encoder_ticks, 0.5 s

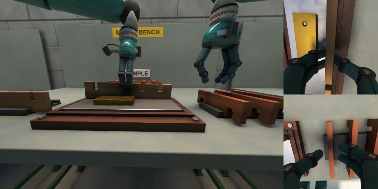R joints 106 72 -58 107 -81 101 -29, 493 -211 101, 1 0 -100, 0 -100 0, 29, tips 0 -24 145, 12 22 147, -12 22 146. L joints 124 48 -82 89 -74 91 67, 516 62 70, -7 3 -100, 100 0 -7, 8, tips 0 11 144, 12 -13 146, -12 -13 146. Torso joints 383. Base. Camera 188 3 111, 98 3 -20, 3 -100 0
3250,2863,1392,3260,1130,3202,1715,29,0,-24,145,12,22,147,-12,22,146,3456,2593,1111,3059,1207,3081,2814,8,0,11,144,12,-13,146,-12,-13,146,383,0,0,2048

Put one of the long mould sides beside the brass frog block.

3250,2864,1392,3260,1130,3201,1715,29,0,-24,146,12,23,146,-12,22,146,3451,2592,1114,3061,1206,3070,2816,0,0,-15,129,12,12,133,-12,12,133,383,0,0,2048
